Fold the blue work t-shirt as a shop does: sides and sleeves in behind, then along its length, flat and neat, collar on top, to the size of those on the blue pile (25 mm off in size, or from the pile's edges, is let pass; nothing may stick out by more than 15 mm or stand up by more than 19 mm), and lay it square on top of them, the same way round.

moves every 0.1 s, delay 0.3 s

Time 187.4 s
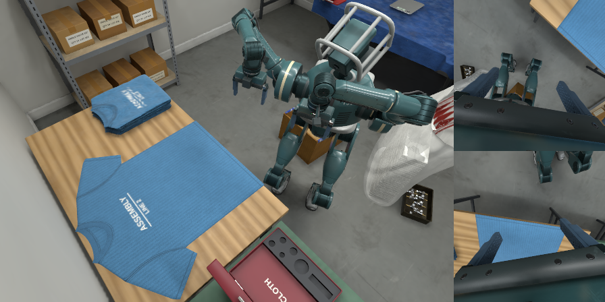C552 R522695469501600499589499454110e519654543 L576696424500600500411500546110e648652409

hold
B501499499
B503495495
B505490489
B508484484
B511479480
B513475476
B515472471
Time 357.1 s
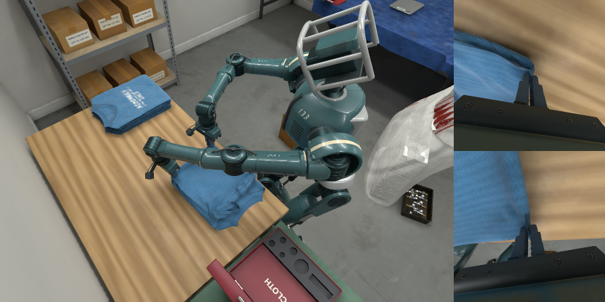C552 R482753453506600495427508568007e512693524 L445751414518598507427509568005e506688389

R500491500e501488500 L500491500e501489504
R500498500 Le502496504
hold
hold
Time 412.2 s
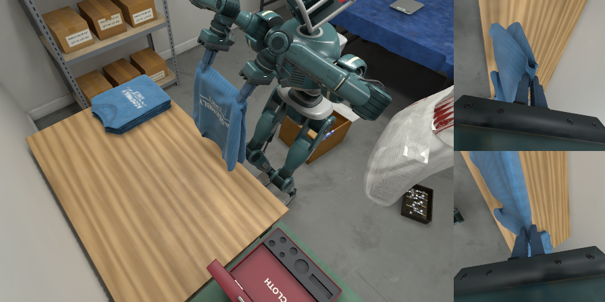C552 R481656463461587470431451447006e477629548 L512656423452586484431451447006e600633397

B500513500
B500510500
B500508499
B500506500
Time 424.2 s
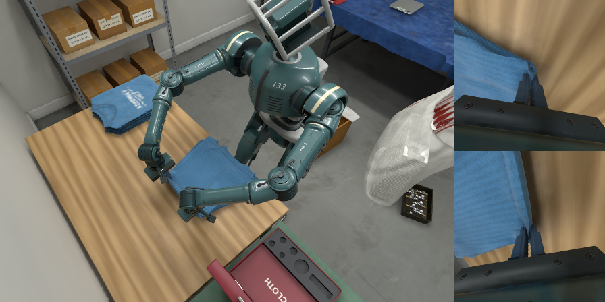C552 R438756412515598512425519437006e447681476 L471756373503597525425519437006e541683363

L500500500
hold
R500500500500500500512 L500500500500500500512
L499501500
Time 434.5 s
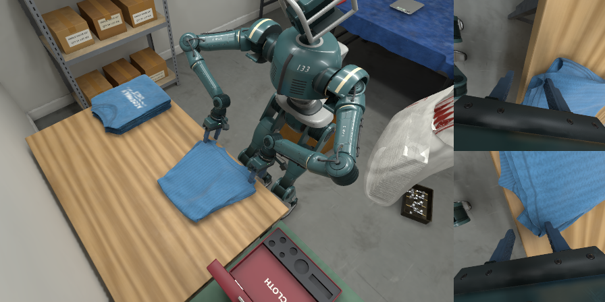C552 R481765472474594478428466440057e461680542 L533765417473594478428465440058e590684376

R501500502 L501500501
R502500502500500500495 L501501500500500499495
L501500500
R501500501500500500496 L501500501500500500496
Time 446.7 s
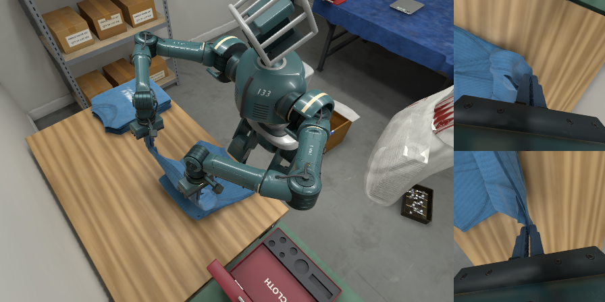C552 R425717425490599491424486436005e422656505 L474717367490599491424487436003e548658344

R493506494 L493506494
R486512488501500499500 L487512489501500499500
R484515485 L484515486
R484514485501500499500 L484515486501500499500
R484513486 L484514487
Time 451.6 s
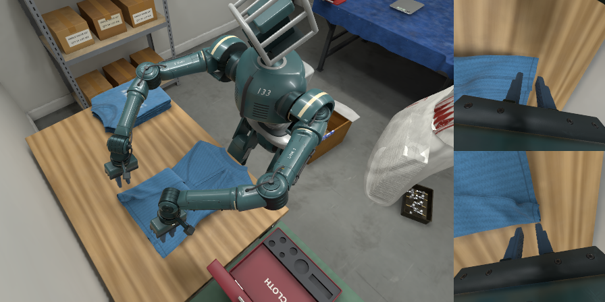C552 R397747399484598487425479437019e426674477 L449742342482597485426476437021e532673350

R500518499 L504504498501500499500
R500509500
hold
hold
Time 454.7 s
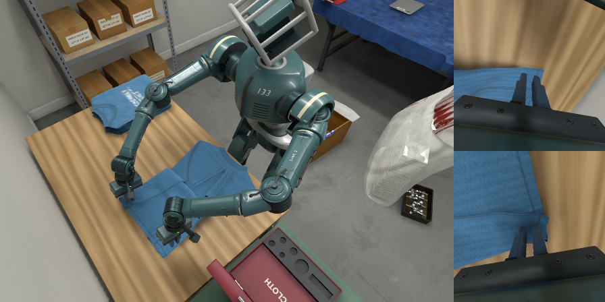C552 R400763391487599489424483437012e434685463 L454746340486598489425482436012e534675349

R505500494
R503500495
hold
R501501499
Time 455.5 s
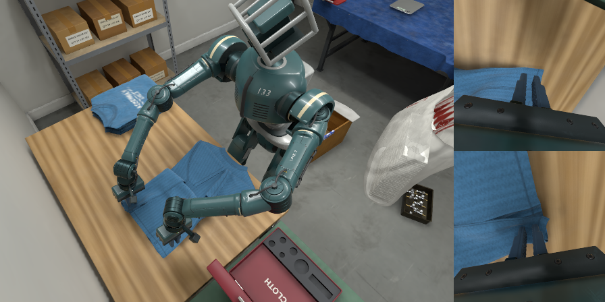C552 R403763387487599489424483437012e437685460 L454746340486598489425482436012e534675349

R498500502
R496501505
R495501507
R494500508
R494501508
R495501507
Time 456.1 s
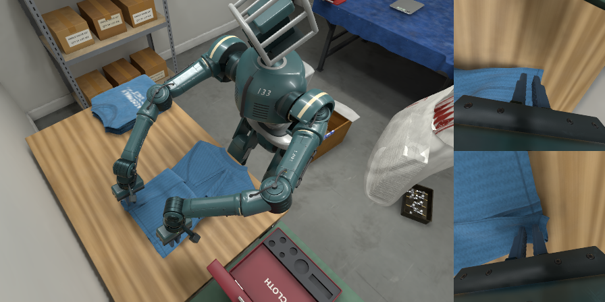C552 R402763389487599489424483437012e436685461 L454746340486598489425482436012e534675349

R495501507
R494501508
R494501507
R494500508
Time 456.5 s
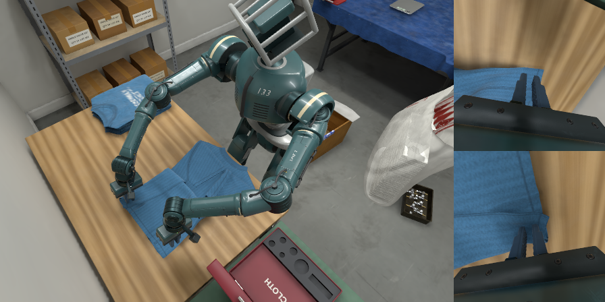C552 R400763392487599489424483437012e434685464 L454746340486598489425482436012e534675349

R494500508
R494501507
R496501505
hold
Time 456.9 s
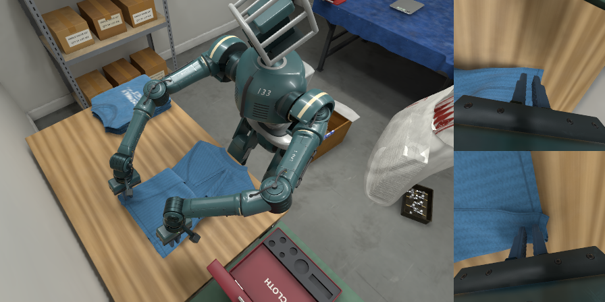C552 R397763395487599489424483437012e432684467 L454746340486598489425482436012e534675349

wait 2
R500500500
R500499500
R500498501
R500498500500499501500
hold
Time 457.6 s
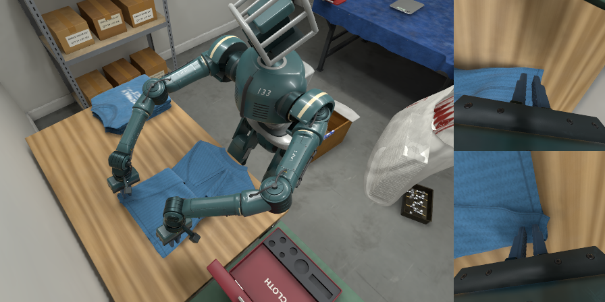C552 R396763397487599489424483437012e431684468 L454746340486598489425482436012e534675349

R500500499500500500500
hold
R501500500
hold
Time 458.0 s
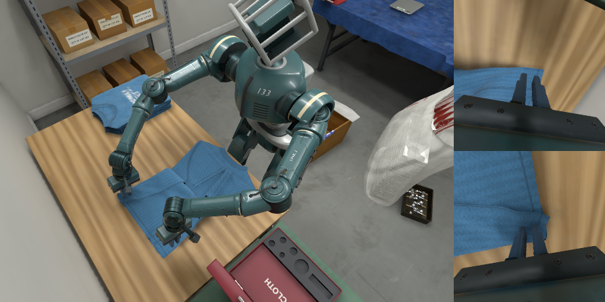C552 R396763397486598489425482436012e431684469 L454746340486598489425482436012e534675349

hold
hold
hold
R501500498
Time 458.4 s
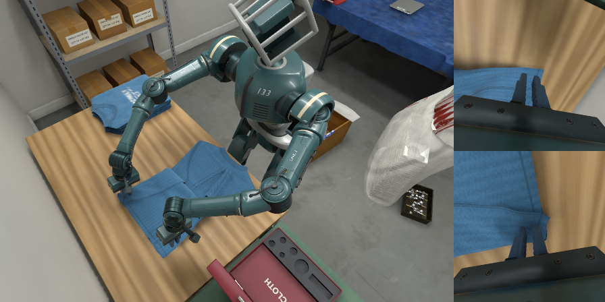C552 R396763397487598489425483436012e431684469 L454746340486598489425482436012e534675349

R503500495
R505500493
R505500494
R504500495
R504500494
R504500493
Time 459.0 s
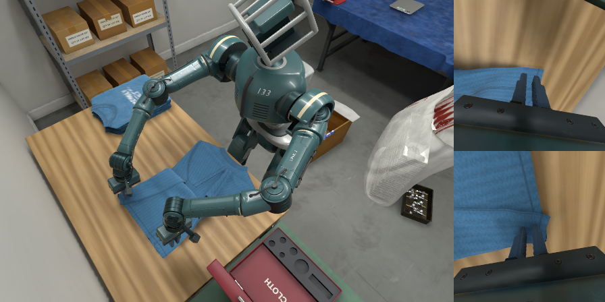C552 R397763395487598489425483436012e432684467 L454746340486598489425482436012e534675349

R504500494
R504500494
R504500494
R504500494
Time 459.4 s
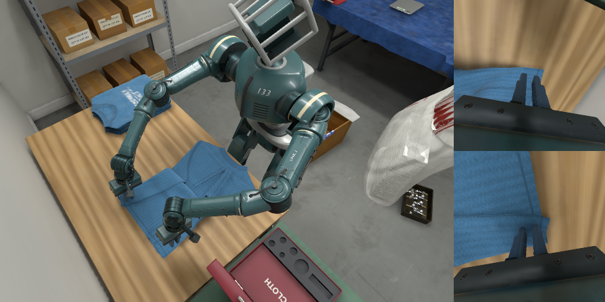C552 R399763393487598489425483436012e433684465 L454746340486598489425482436012e534675349

R504500494
R504500494
R504500494
hold
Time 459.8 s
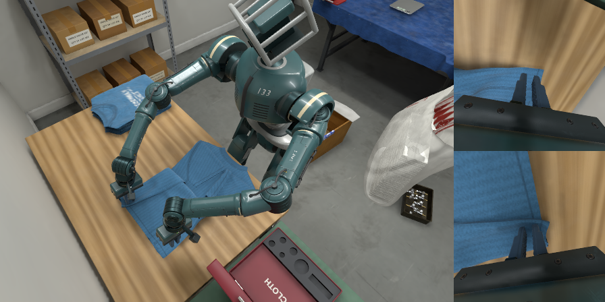C552 R401762390487598489425483436012e435684463 L454746340486598489425482436012e534675349

R501501499
hold
R500500500
hold
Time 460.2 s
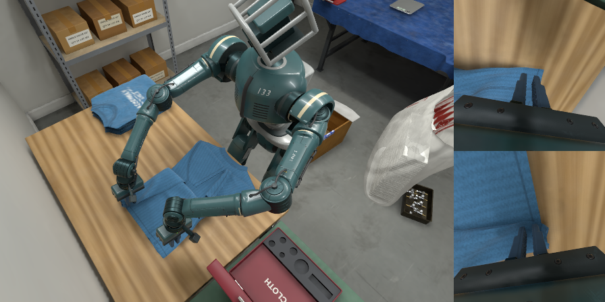C552 R402762388487598489425483436012e436685460 L454746340486598489425482436012e534675349

hold
hold
R499500500
hold
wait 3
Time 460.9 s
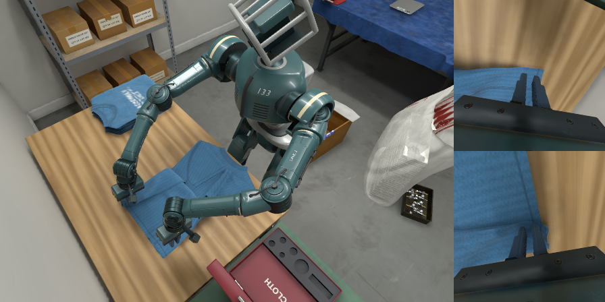C552 R402762388487598489425482436012e436685460 L454746340486598489425482436012e534675349

R502495501501500499510
R504490503502500498528
R509491504503500497500
R514496504504500495500
R516499505504500495500
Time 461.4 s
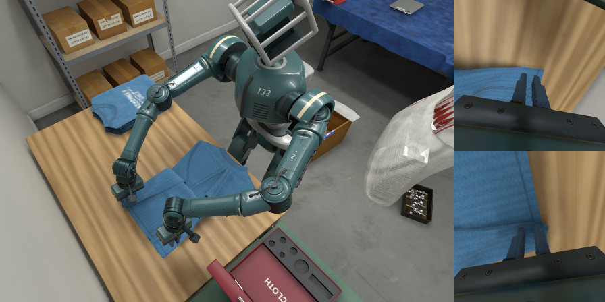C552 R402761388488599490425484436022e436684460 L454746340486598489425482436012e534675349

R515500505504500495500
R510504504504500495500
R505509502504500496500
R502510500502500498500
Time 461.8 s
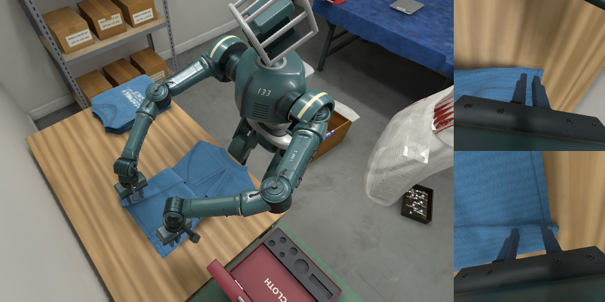C552 R408759390494600495424492436040e435683461 L454746340486598489425482436012e534675349

R500508500
hold
hold
hold
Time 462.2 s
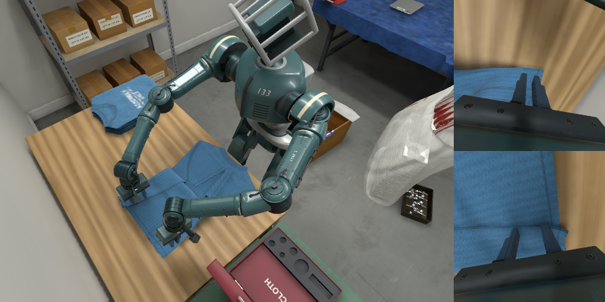C552 R410763391499600499424498436040e438685458 L454746340486598489425482436012e534675349

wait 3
R500500500500500500497
hold
R500500500500500500497
R500500500500500500490
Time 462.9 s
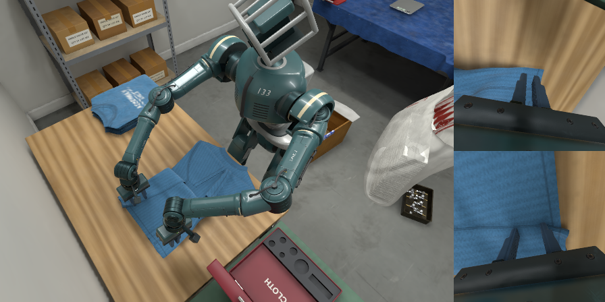C552 R410763391499600499424498435040e438685458 L454746340486598489425482436012e534675349

hold
R500500500500500500510
hold
hold
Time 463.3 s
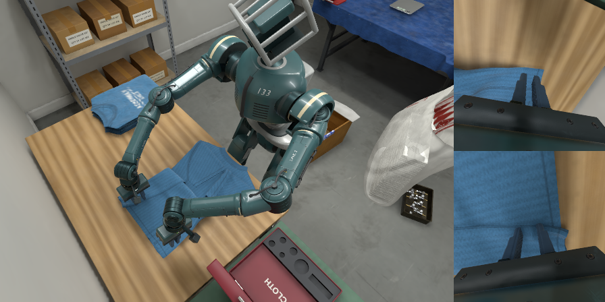C552 R410763391499600499424498435027e438685458 L454746340486598489425482436012e534675349

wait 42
R500500500500500500497
hold
hold
hold
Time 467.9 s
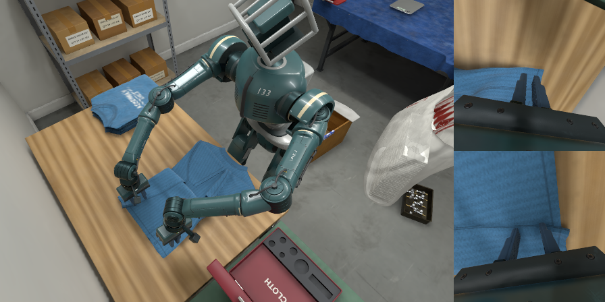C552 R410763391499600499424498435037e438685458 L454746340486598489425482436012e534675349

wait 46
R500500500500500500497
hold
hold
hold
hold
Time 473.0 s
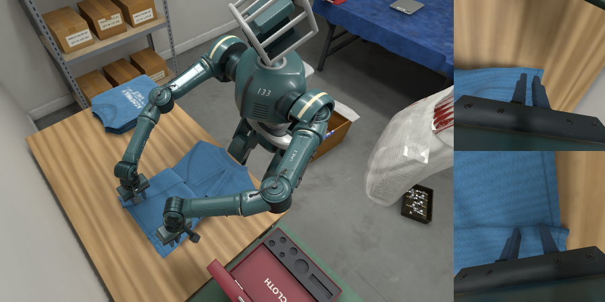C552 R410763391499600499424498435031e438685458 L454746340486598489425482436012e534675349

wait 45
R500500500500500500497
hold
hold
hold
hold
hold
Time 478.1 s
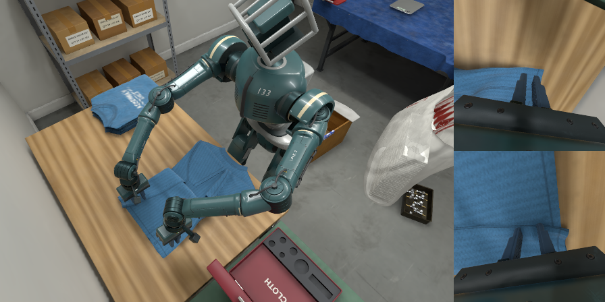C552 R410763391499600499424498435028e438685458 L454746340486598489425482436012e534675349

hold
hold
hold
hold
hold
hold
hold
hold
hold
hold
hold
hold
hold
hold
hold
hold
hold
hold
hold
hold
hold
hold
hold
hold
hold
hold
hold
hold
hold
hold
hold
hold
hold
hold
hold
hold
hold
hold
hold
hold
hold
hold
hold
hold
R500501500500500500497
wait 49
R500500499500500500497
hold
R500500500
hold
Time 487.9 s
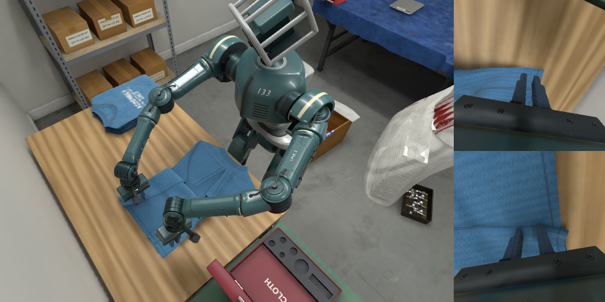C552 R410763391499600499424498435025e438686458 L454746340486598489425482436012e534675349

hold
hold
hold
hold
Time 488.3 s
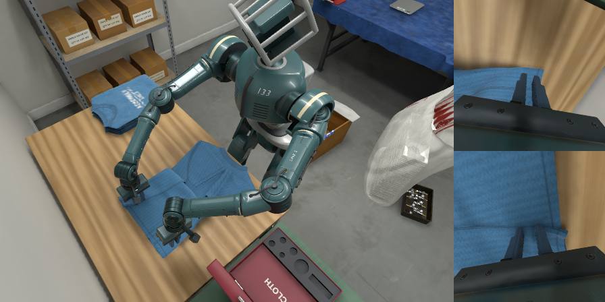C552 R410763391499600499424498435022e438686458 L454746340486598489425482436012e534675349

hold
hold
hold
hold
hold
hold
hold
hold
hold
hold
hold
hold
hold
hold
hold
hold
hold
hold
hold
hold
hold
hold
hold
hold
hold
hold
hold
hold
hold
hold
hold
hold
hold
hold
hold
hold
hold
hold
hold
hold
hold
hold
R500500500500500500497
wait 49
R500500500500500500497
hold
hold
hold
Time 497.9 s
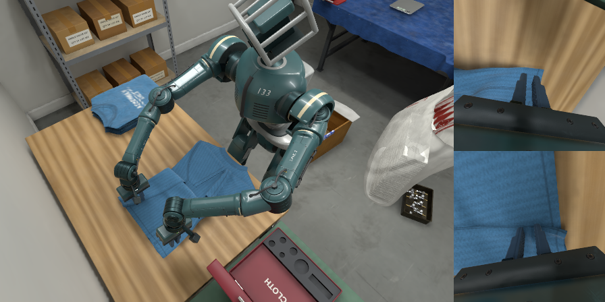C552 R410763391499600499424498435019e438686458 L454746340486598489425482436012e534675349

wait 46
R500500500500500500497
hold
hold
hold
hold
hold
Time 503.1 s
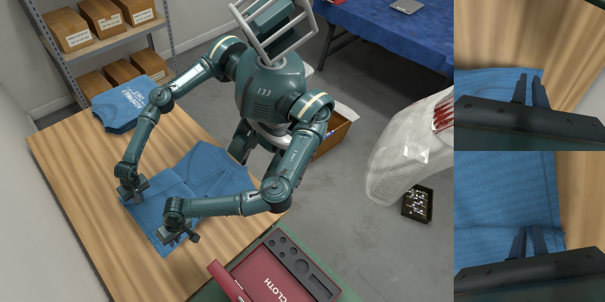C552 R410763391499600499424498435013e438686458 L454746340486598489425482436012e534675349

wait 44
R500500500500500500493
R500500500500500500493
R500500500500500500493
hold
R500500500500500500495
hold
hold
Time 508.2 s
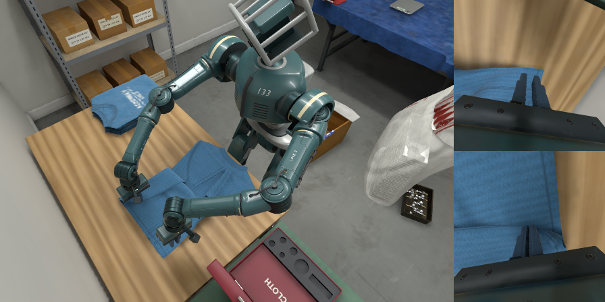C552 R410763391499600499424498435003e438685458 L454746340486598489425482436012e534675349

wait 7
R502496498
R504493497499500501500
R504491496498500502500
R503491496498500502500
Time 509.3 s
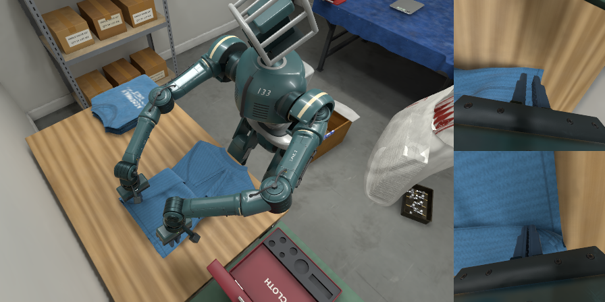C552 R410763391499600499424498435002e438685458 L454746340486598489425482436012e534675349

R502494497
hold
hold
hold
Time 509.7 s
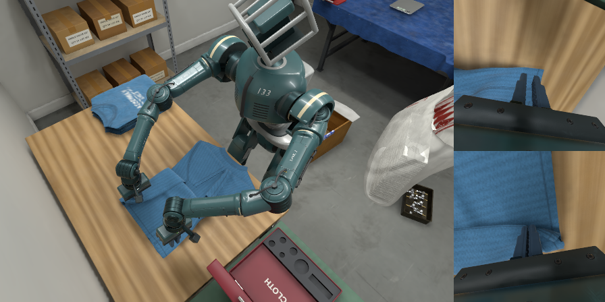C552 R412760389496600497424495436002e437683459 L454746340486598489425482436012e534675349

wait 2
R502500496
R504500492
R506500490499500501500
R506500490
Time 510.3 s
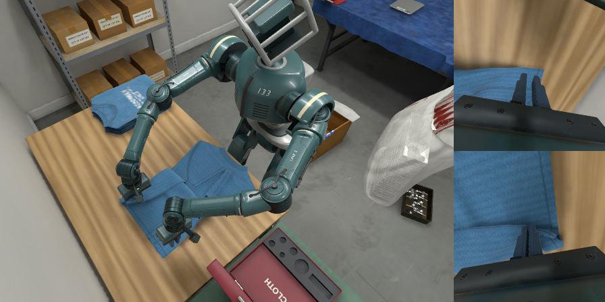C552 R412759389496600497424495436002e437683459 L454746340486598489425482436012e534675349

R505500491
R505500490500500501500
R507501489
R509503488
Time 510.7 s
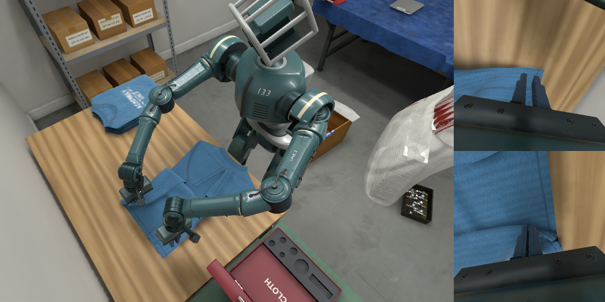C552 R414759385495600496424494436002e439683456 L454746340486598489425482436012e534675349

R509504487
R508504488
R505503493
hold
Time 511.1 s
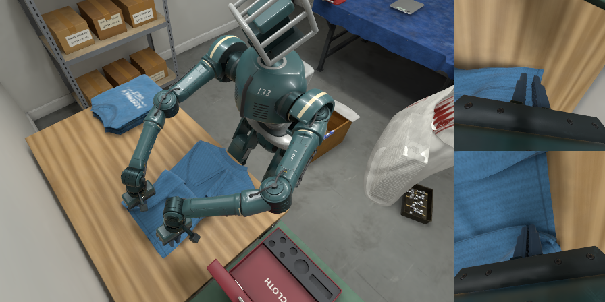C552 R417760380495600496424493436002e444684451 L454746340486598489425482436012e534675349

R500500500499500500500
hold
hold
hold
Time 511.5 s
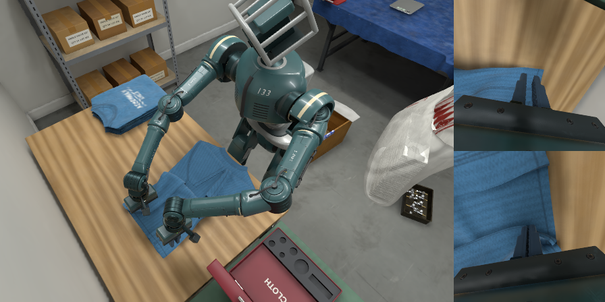C552 R419761377495600496424493436002e448686447 L454746340486598489425482436012e534675349

hold
R497501506501500499500
R495502512502500499514
R496501510
hold
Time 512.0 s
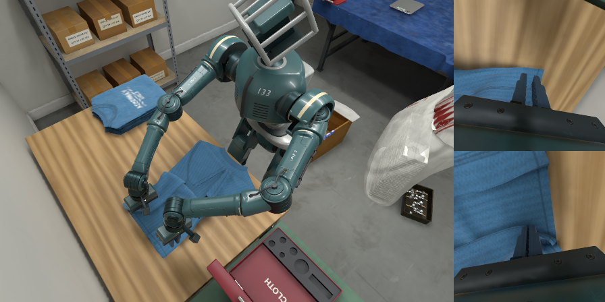C552 R419761377495600495424493436002e447685448 L454746340486598489425482436012e534675349

hold
R500500500500500499514
hold
R500500500500500500500
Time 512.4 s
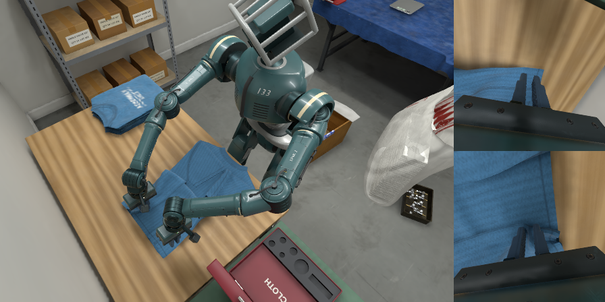C552 R418761381496600497424495435016e445685450 L454746340486598489425482436012e534675349

hold
R500499500500500500506
R499493501499500501500
R498487503499500502504
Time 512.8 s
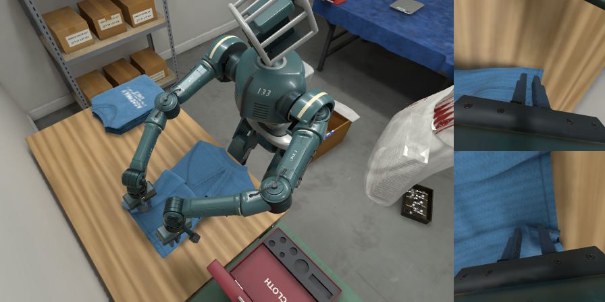C552 R418761380496600497424495435030e445685450 L454746340486598489425482436012e534675349

R497480510498500502500
R496475516498500502500
R495472520498500502500
R495473520498500502500
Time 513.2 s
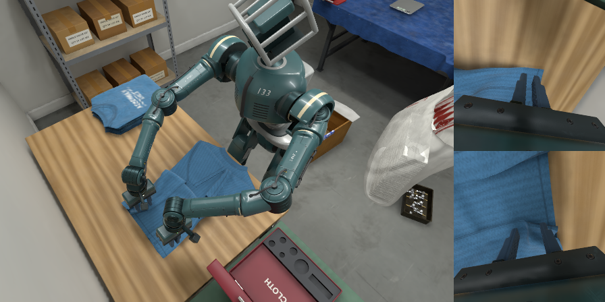C552 R418758381494600496424493435040e442683453 L454746340486598489425482436012e534675349

R495479520498500502500
R494486520499500502500
R493489520499500502500
R493489519499500501500
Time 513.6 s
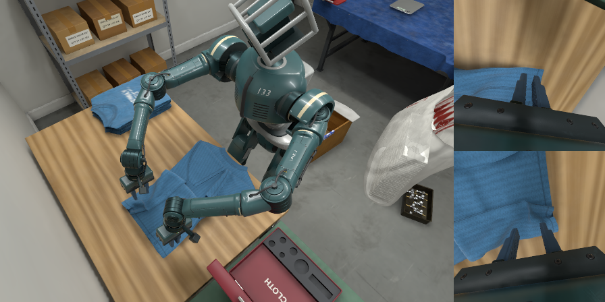C552 R415746390491599492424488436040e432675465 L454746340486598489425482436012e534675349

R493488519499500501500
R494489518499500502500
R496494512
R499498504
